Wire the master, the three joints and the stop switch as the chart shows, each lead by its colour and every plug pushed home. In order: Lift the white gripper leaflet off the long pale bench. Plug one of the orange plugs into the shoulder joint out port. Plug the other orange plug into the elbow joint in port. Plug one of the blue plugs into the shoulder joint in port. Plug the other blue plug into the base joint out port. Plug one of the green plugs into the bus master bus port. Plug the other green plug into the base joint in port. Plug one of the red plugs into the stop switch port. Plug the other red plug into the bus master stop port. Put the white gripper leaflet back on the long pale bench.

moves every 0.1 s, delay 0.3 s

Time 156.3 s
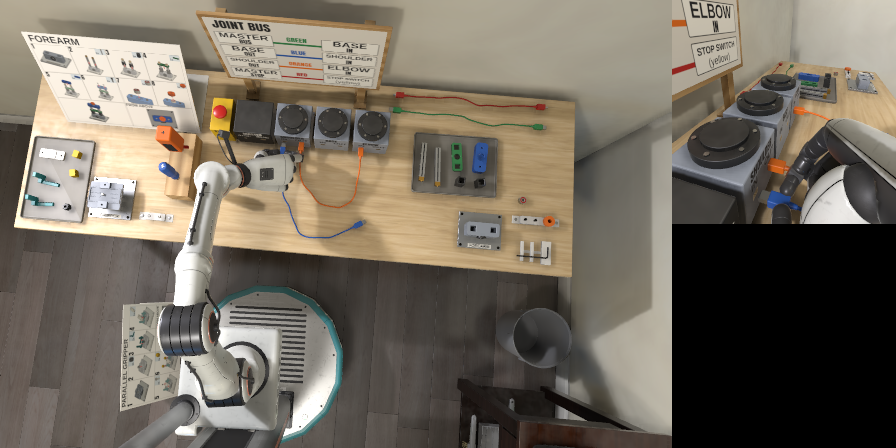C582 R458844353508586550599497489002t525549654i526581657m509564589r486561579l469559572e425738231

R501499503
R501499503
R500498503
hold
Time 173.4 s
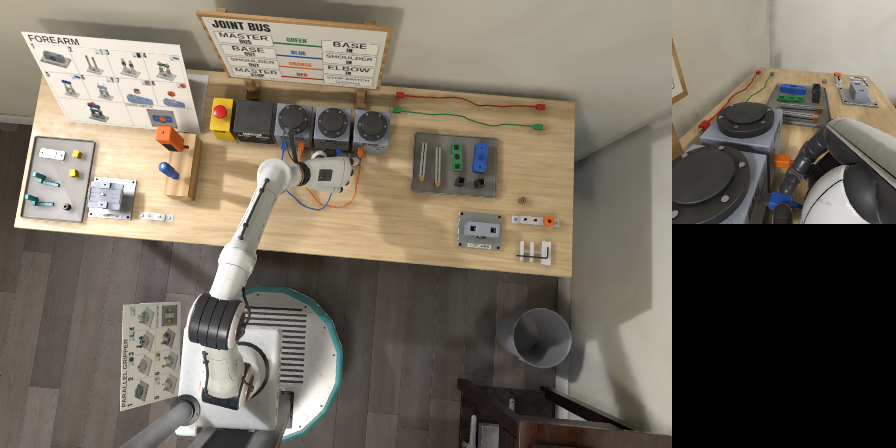C582 R500844353513585551598497479001t524550654i526581657m509564589r485561579l469560572e438741235

hold
Rt505521489
hold
hold
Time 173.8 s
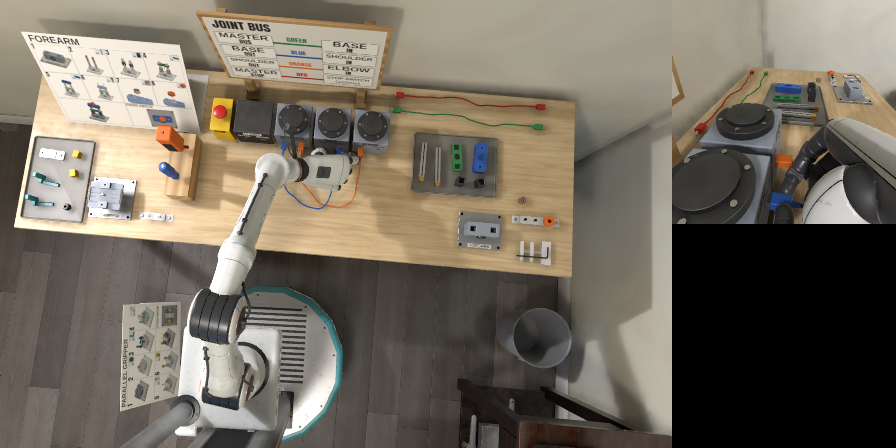C582 R501844354516585551596498474001t522550654i526581657m509564589r485561579l469560572e438743238

R500498501500497500500
R501498499500494500500
R501498497500495500500
R500498497500497500500
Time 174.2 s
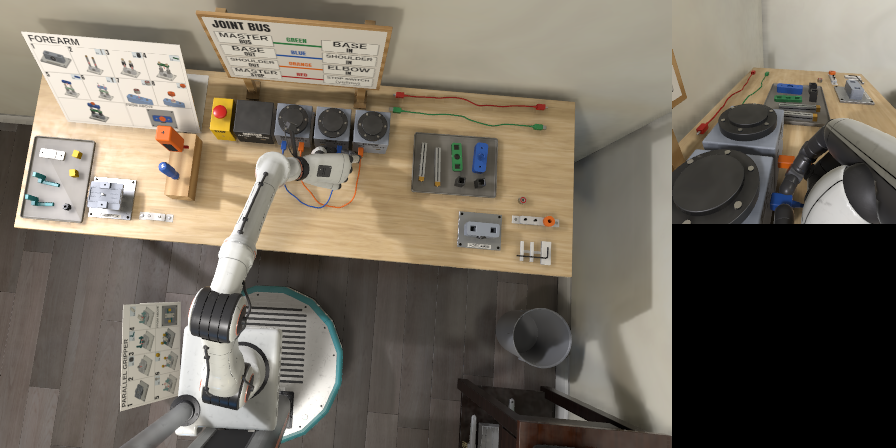C582 R501844355516585551596498474001t522550653i526581657m509564589r485561579l469560572e438743238

R500498497
hold
hold
R500498499
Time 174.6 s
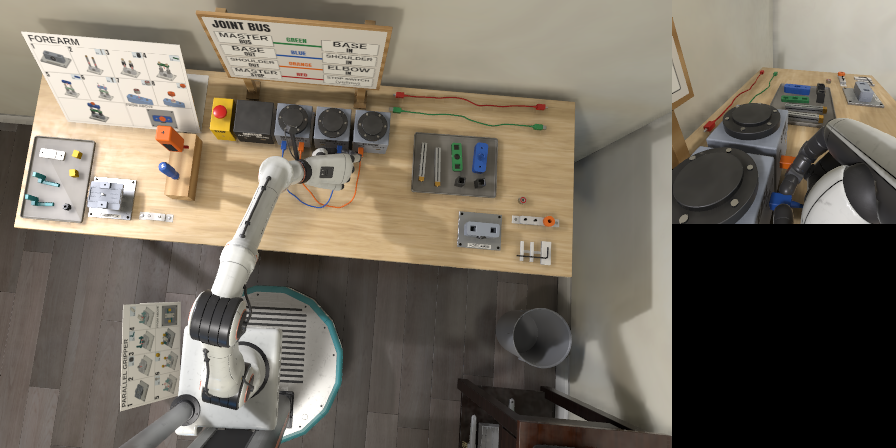C582 R501844355512584552598498480001t523550654i526581657m509564589r485561579l469560572e439741236

R500498500t503517492i503483490
Rt501506498i501494497
R500498500t500499500i499500500
Rt500498500i499501500
Rt501498500i500502500
Rt501498500
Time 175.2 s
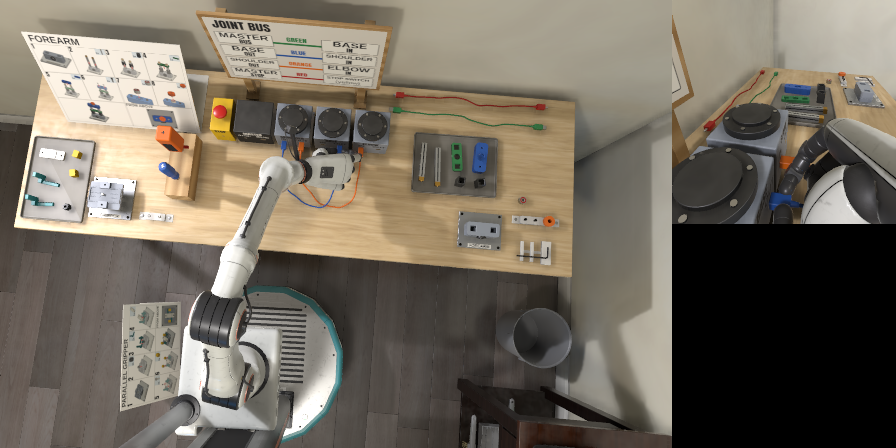C582 R501844355512585552598498480001t523550654i527581657m509564589r485561579l469560572e439742236

hold
R500500499
Rt500501500
Rt500502500r501500500l499500500
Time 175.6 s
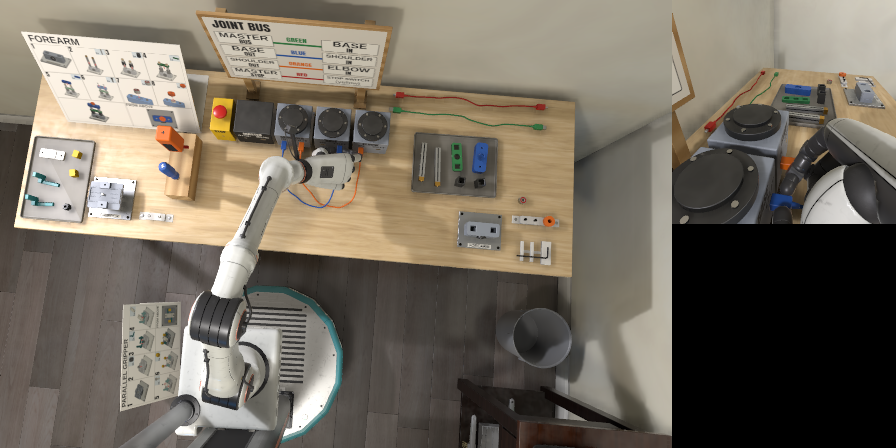C582 R501843355512584552598498481005t523547654i526584658m509564589r485561579l469560572e439742236

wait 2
R499487494499500500500
R499475489499499500500t500499500i500502500
R501471488497498501500t500493500i498509499m500499506r499497504l502498504
R503477490494497503500t500492500i498510499m500499508r499497509l502497507
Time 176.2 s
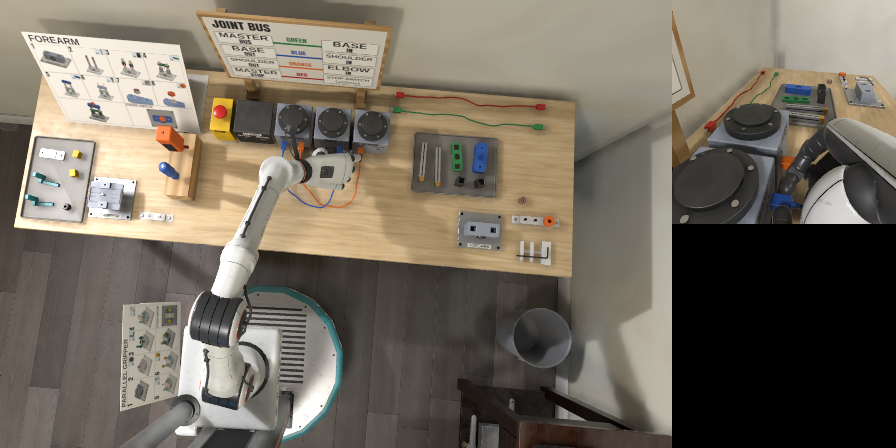C582 R501844355512585552598498481005t523548654i526584657m509564589r486561579l468560572e439742236

R504481493492495505500t501494500i499507499m500500508r500497509l501498505
R504484493492493506500m500500508r500500503l501498507
R504485494493492507500m500499507r500500503l501499506
R505486494493491507500m499499506r500500503l501498504
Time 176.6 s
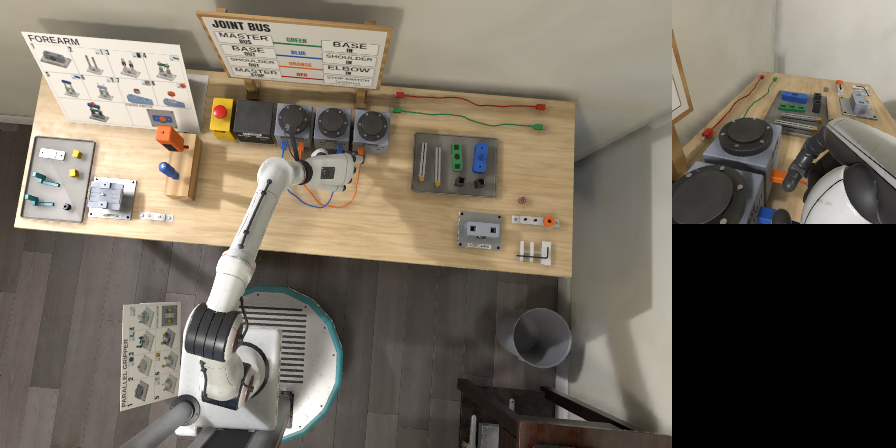C582 R501834351509587548599499483013t523542654i525591657m509562595r486558584l469557576e438738229

R505486494494490506500r500498504l501500502
R505487495495490506500r500500503
R504487497496489507500r500500503
R504488498497488507500
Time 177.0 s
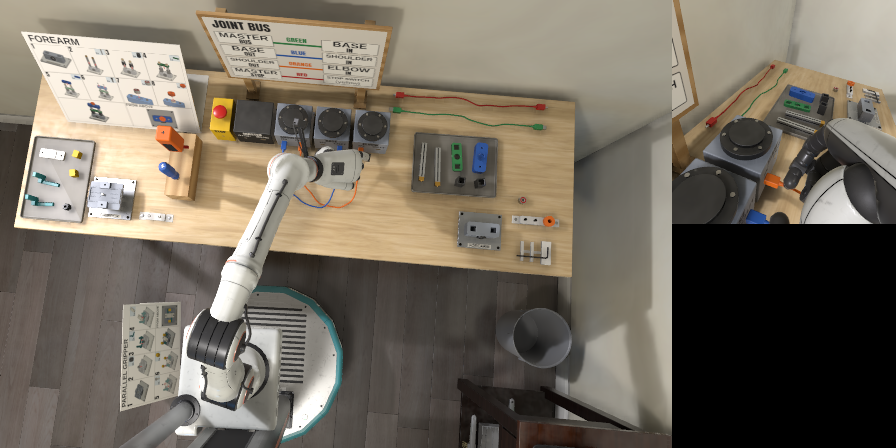C582 R502828348495592538600507495017t524540654i525594656m509562604r486558590l470555583e440737227

R504489499498487506500r500500501
R504489501499486506500
R504490504500485505500
R504490505501485505500
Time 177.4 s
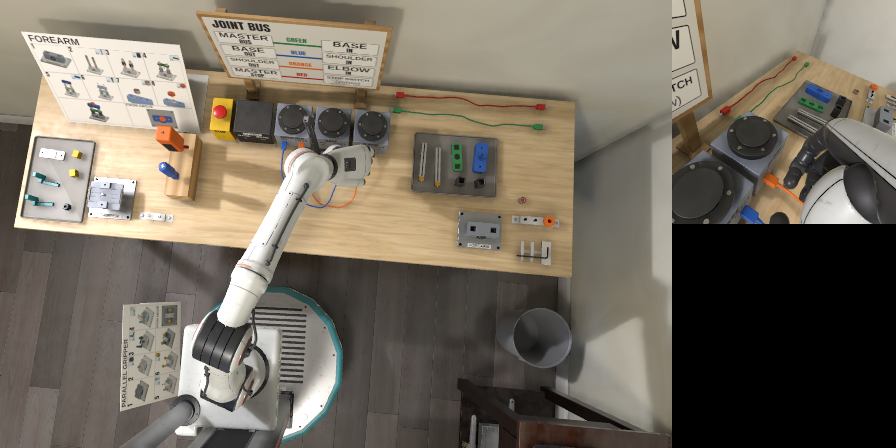C582 R503823347481593530598517510017t524540654i525594656m508562605r486557594l470556584e443737226

R503491506502484504500
R504491507504483504500
R503492509505483503500
R503493511506483502500
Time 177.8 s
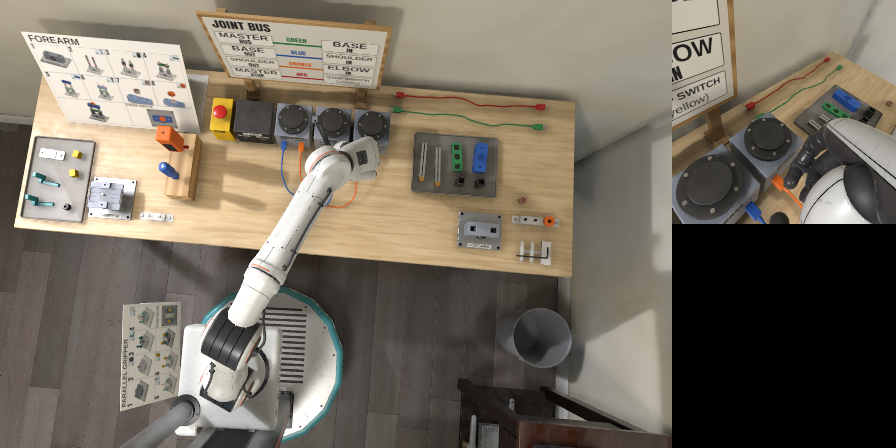C582 R504819348467592523592525531017t524540654i525594656m508562605r486557594l470556584e447738227

R503493511507483501500
R503493511508483501500
R502493511510483500500
R501494511511483499500
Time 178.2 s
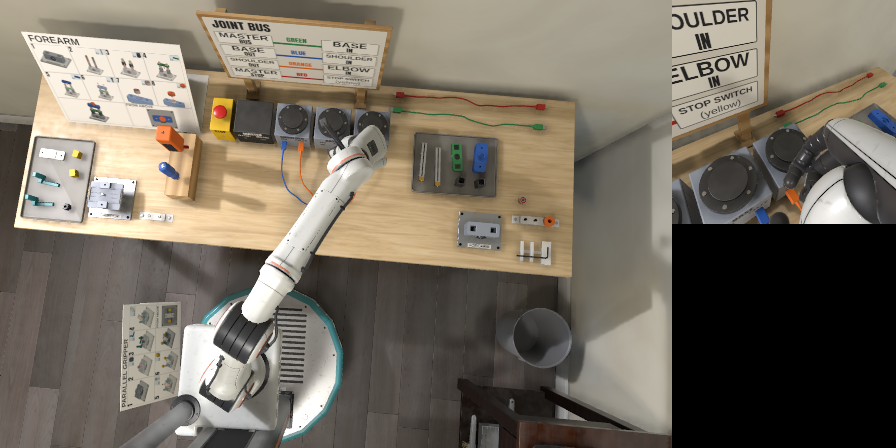C582 R505815352458589519579526556017t524540654i525594656m508562605r486557594l470556584e453742230

R502494510510485499500
R501495508509487499500
R501496506509490499500
R500496505508492499500
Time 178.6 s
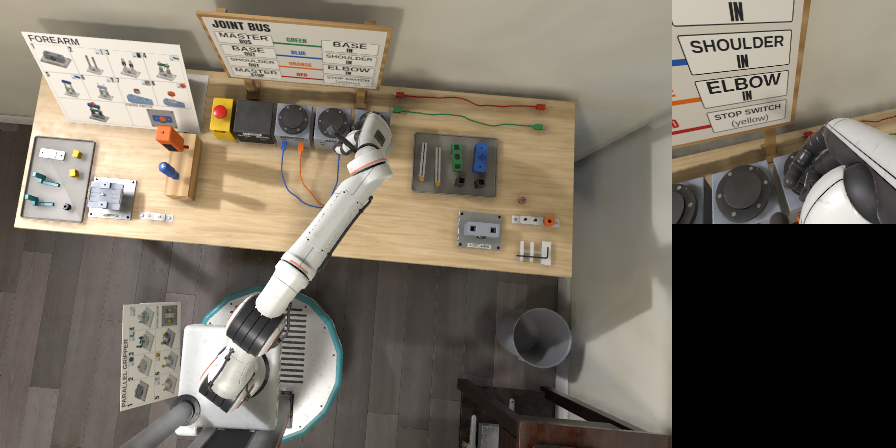C582 R506812358454587518561517577017t524540654i525594656m508562605r486557594l470556584e458745233

R500497504506494499500
R500497503505495499500
R500498501503497499500
hold
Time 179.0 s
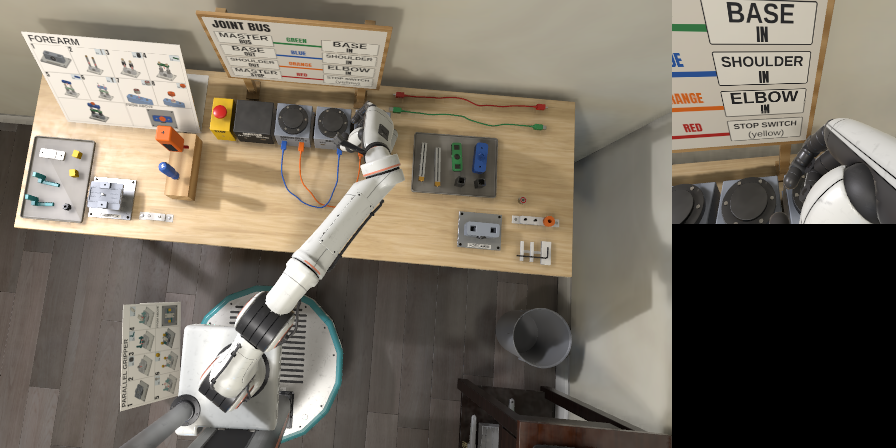C582 R506810361452585520547505588017t524540654i525594656m508562605r486557594l470556584e462748234

hold
hold
hold
hold
R497500499
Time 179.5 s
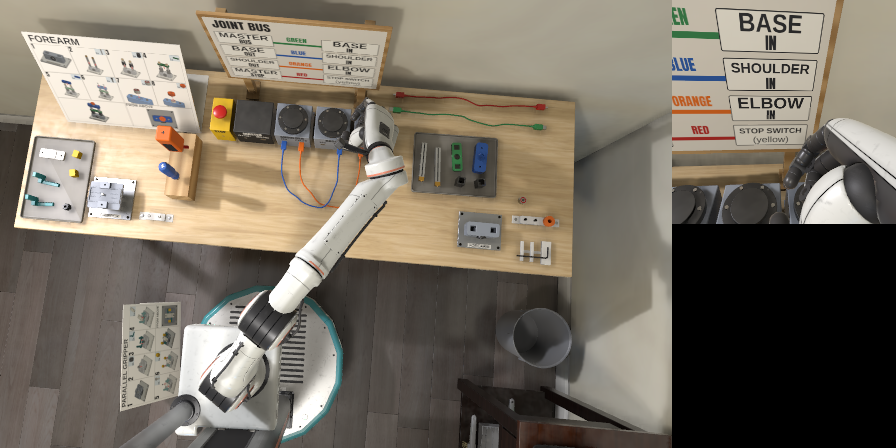C582 R506810362453585522543500590017t524540654i525594656m508562605r486557594l470556584e463749235

hold
hold
hold
B501497500
B503487500
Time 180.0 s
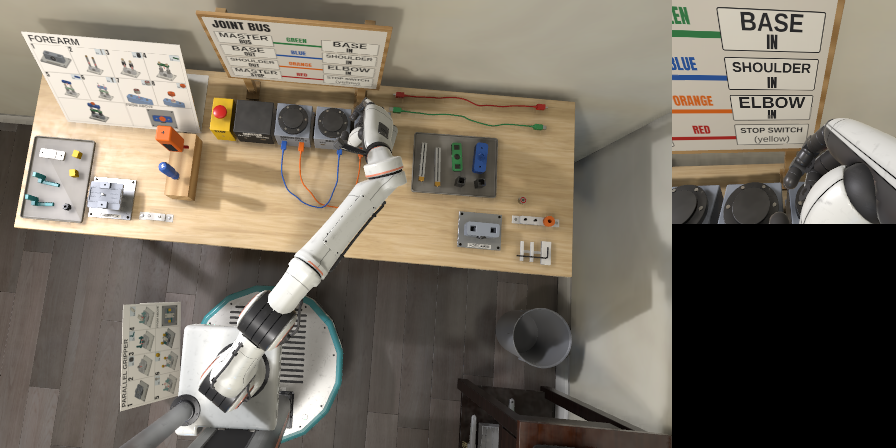C582 R506810362453585522543500590017t524540654i525594656m508562605r486557594l470556584e463748235

B506473500
B509460500
R502499499 B512450500
B513444500
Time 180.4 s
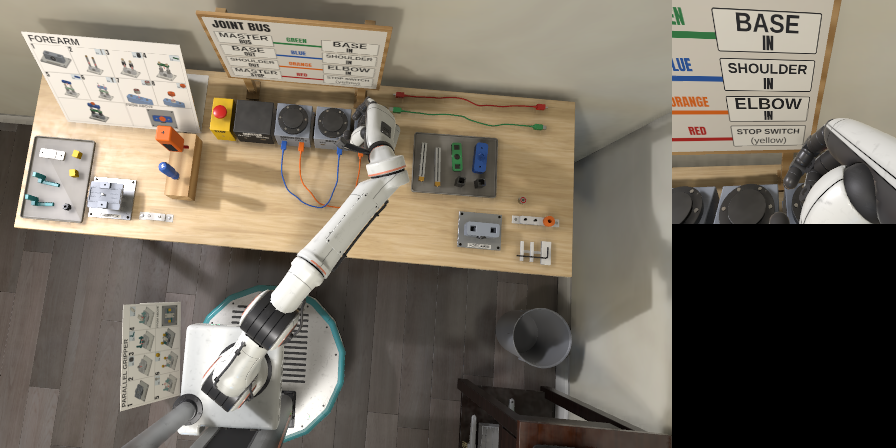C582 R509810363453585522543500590017t524540654i525594656m508562605r486557594l470556584e465748235

B513442500
B513444500
B512449500
B510457500
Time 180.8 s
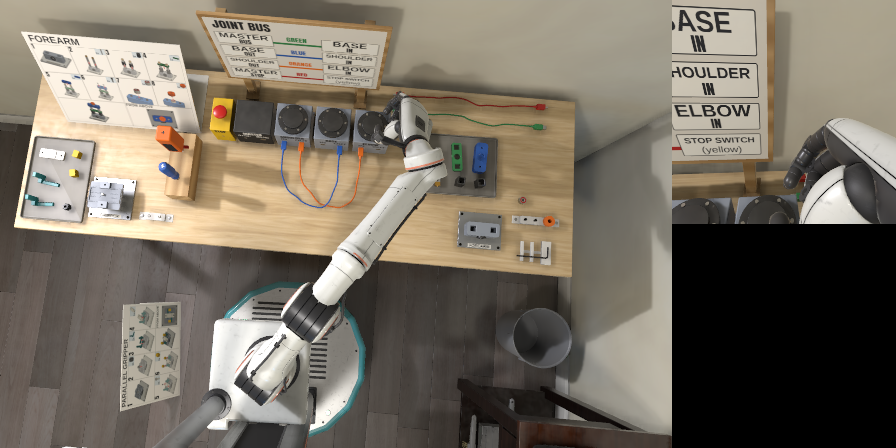C582 R532810367453585522543500590017t524540654i525594656m508562605r486557594l470556584e486748239

B507468500
B504482500
hold
hold
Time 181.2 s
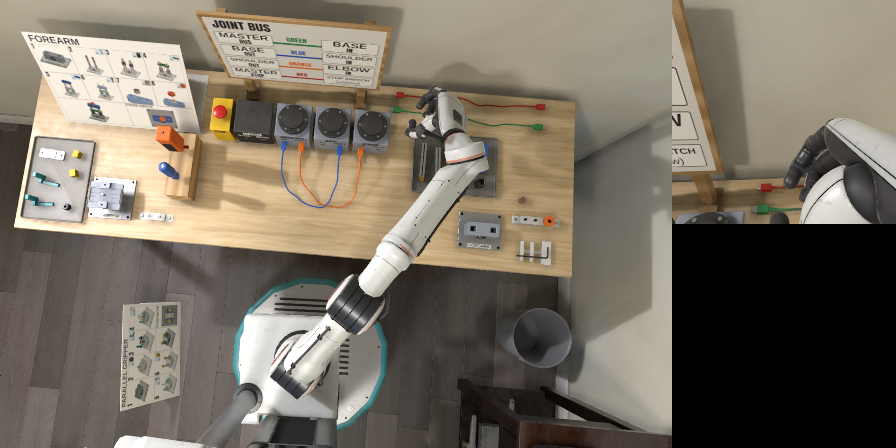C582 R554810371452585522543501590017t524540654i525594656m508562605r486557594l470556584e508748243

hold
hold
R502509505
R504519511
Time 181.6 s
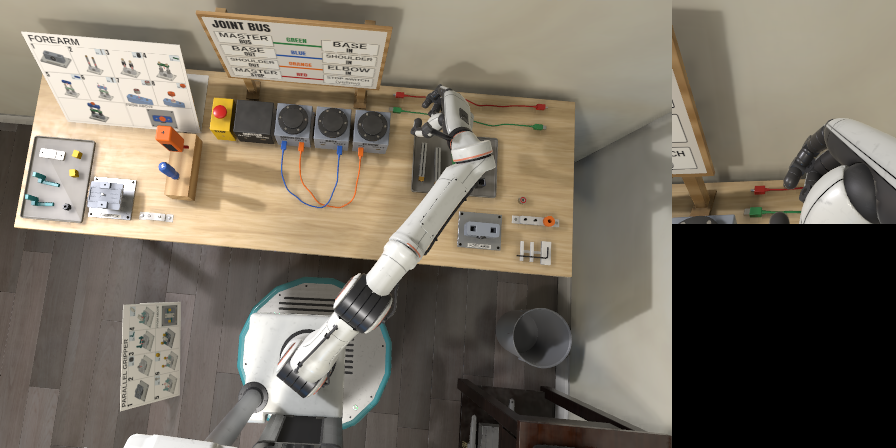C582 R556810371452585522543501590017t524540654i525594656m508562605r486557594l470556584e513748243

R506531516501500500500
R507534518502501500500
R505538519
R501540518
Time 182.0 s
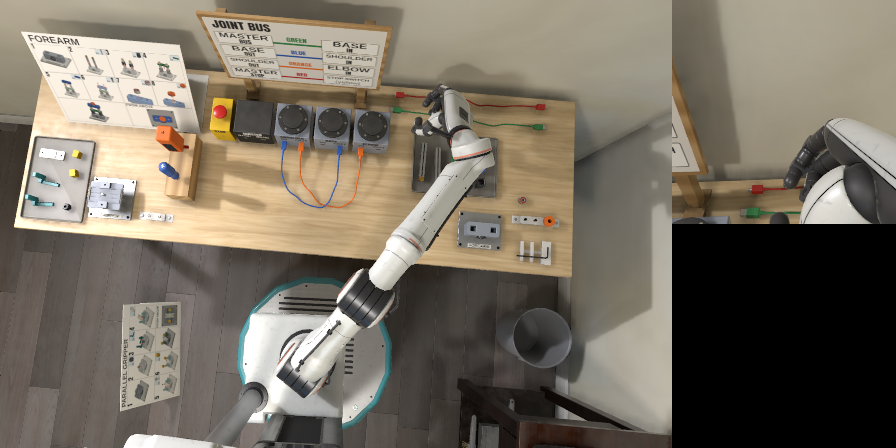C582 R557816375453585522543501590017t524540654i525594656m508562605r486557594l470556584e514751246

R497538515
R494532512501500500500
R494525508
R495519506
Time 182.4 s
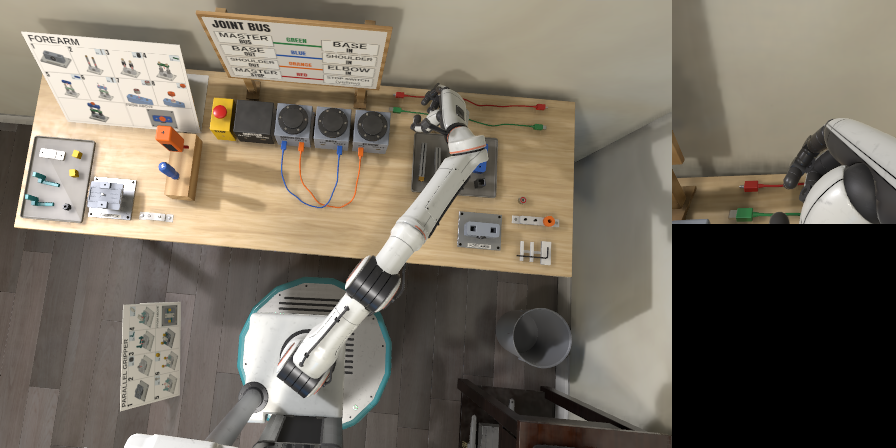C582 R559833383452585522543500590017t524540654i525594656m508562605r486557594l470556584e519760254

R497509503
R498503500500501500500
hold
hold
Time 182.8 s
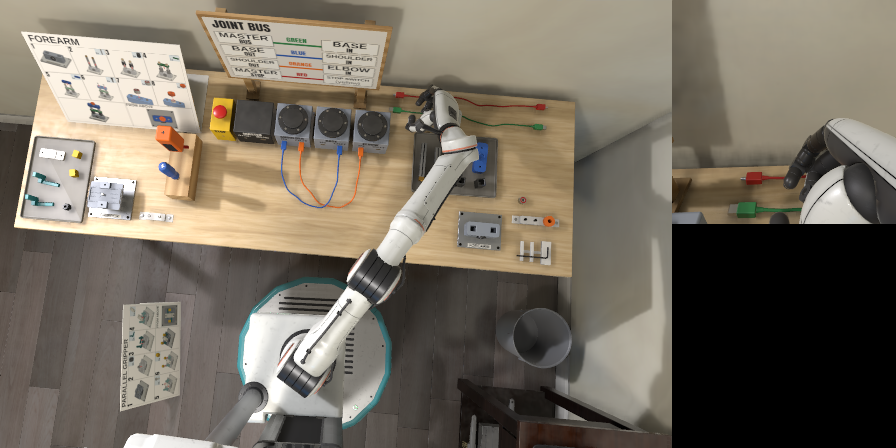C582 R557844387452585523543500590017t524540654i525594656m508562605r486557594l470556584e520765258

hold
hold
R489503502
R479508505
R475511506500501500500
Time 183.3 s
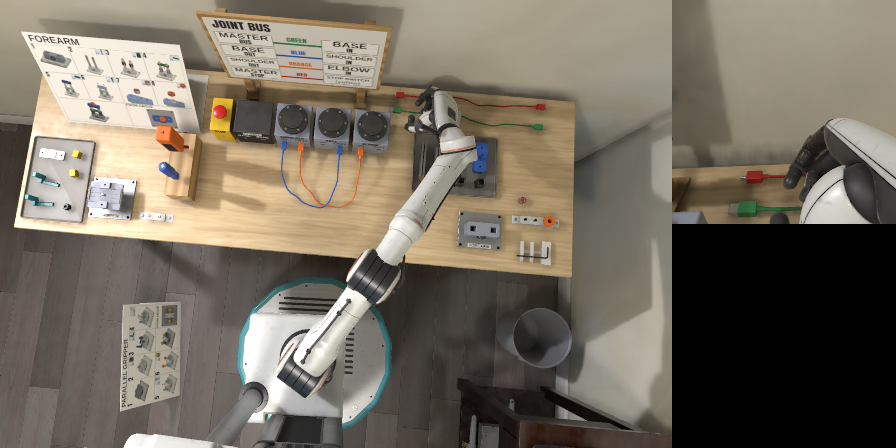C582 R557844387452585523543500590017t524540654i525594656m508562605r486557594l470556584e520765258

R479511504
R486511502501501499500
R493510501
R498506500
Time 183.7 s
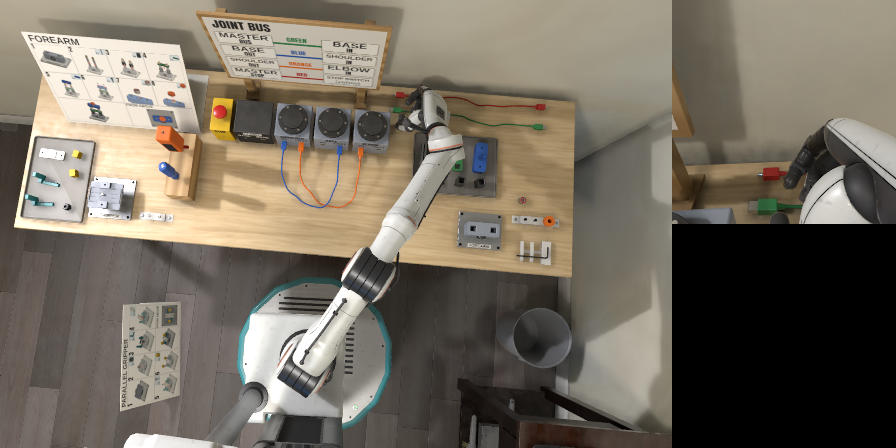C582 R550848389452585523544500590017t524540654i525594656m508562605r486557594l470556584e517764259

hold
hold
hold
hold
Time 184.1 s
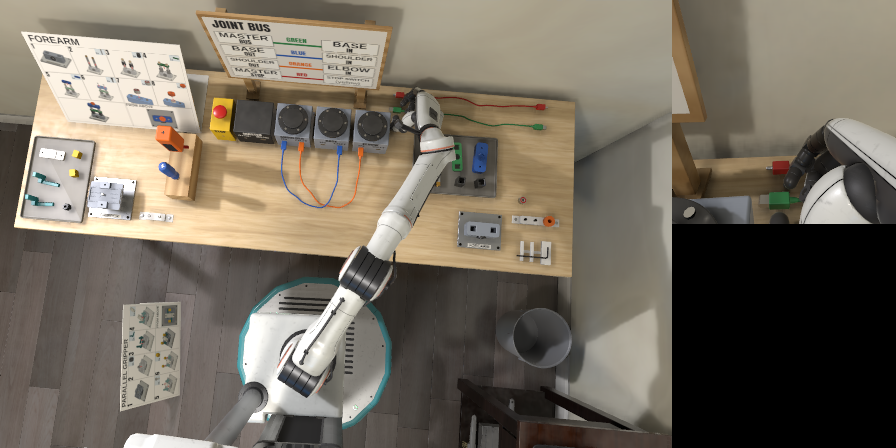C582 R546852390453585524545499589017t524540654i525594656m508562605r486557594l470556584e515763259

hold
R499500499
R498501499499501501500
R498502499
R499501499500500500500
R500501499
R500501499
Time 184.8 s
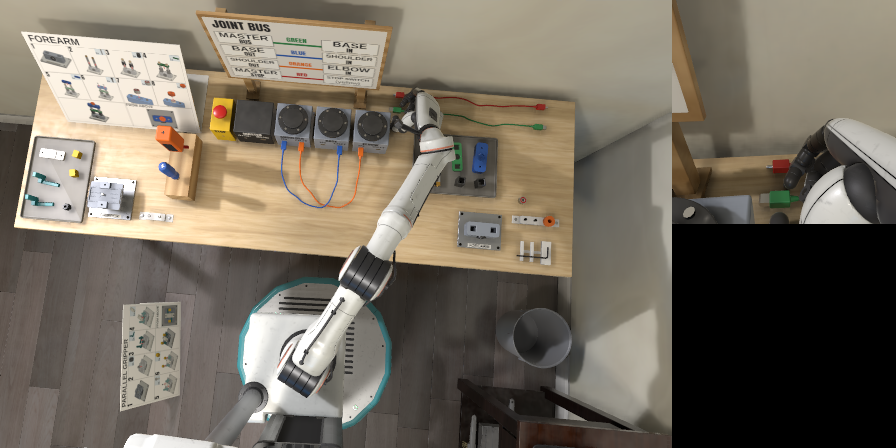C582 R546853390453585524545500589017t524540654i525594656m508562605r486557594l470556584e515764260

R500502499
R499502499i499499500
R499499499
Rt500500501
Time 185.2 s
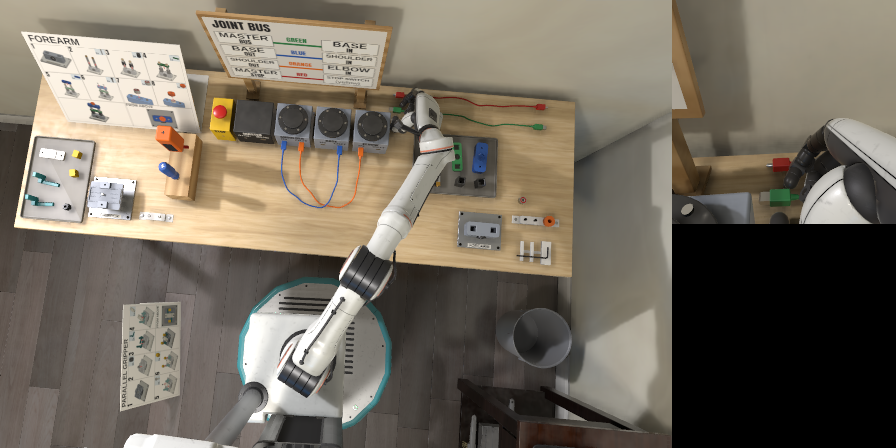C582 R546854390453585524545500589017t524540654i525594656m508562605r486557594l470556584e515764260

Ri500500501
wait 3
R498499498500498500500
R497499497500496500500
R498499496500491500500i499499500
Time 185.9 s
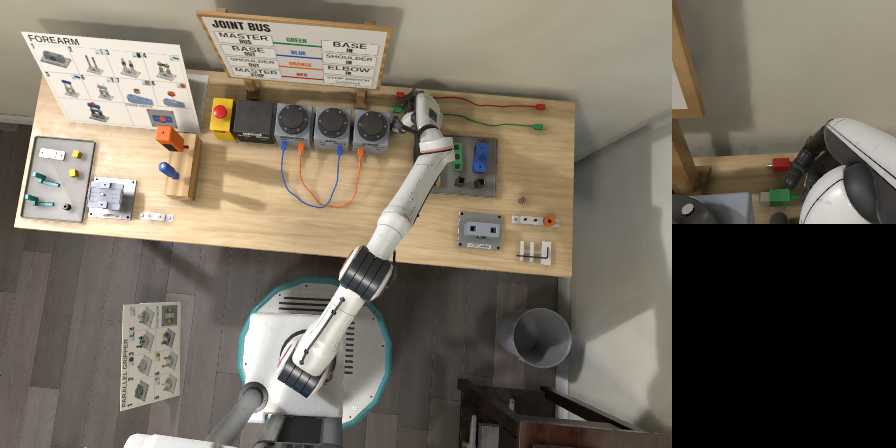C582 R546853389453585524545500589016t524540655i524594656m508561605r486557594l470556584e515764260

R498499497500486500500
R499499498500484501500
R499500499500484501500
R500500499500484501500
